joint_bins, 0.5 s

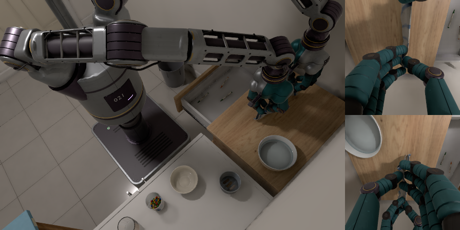R joints -31 82 21 50 -38 61 -123, 693 425 290, 2 12 -99, -100 0 -2, 0, tips 0 -13 231, 37 4 232, 0 15 237, -37 0 232. L joints 38 46 12 76 -33 52 -11, 695 609 276, 0 -1 -100, -100 0 0, 0, tips 0 12 232, 37 0 232, 0 -15 237, -37 0 231. Torso joints 180. Camera 924 -135 1220, -46 22 -86, 65 74 -15

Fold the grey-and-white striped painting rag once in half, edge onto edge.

130 139 131 97 130 138 111 0 128 127 128 128 128 128 128 128 128 128 128 128 122 142 131 99 129 144 126 0 128 128 128 128 128 128 128 128 128 128 128 128 128
